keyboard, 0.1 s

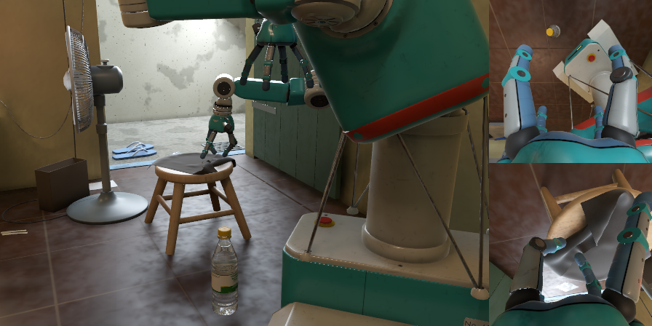R -78 383 1416, -8 99 6, -86 -10 50, 23, tips 0 -18 123, 95 0 110, 0 18 123, -95 0 109. L 67 109 975, 0 100 0, 33 0 94, 126, tips 0 73 123, 73 0 123, 0 -73 123, -73 0 123. Camera 670, 0 28 96, 100 -1 0

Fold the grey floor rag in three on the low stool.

R> d7 r2 s9 i3 q1 j5 z2 index -1 0 1
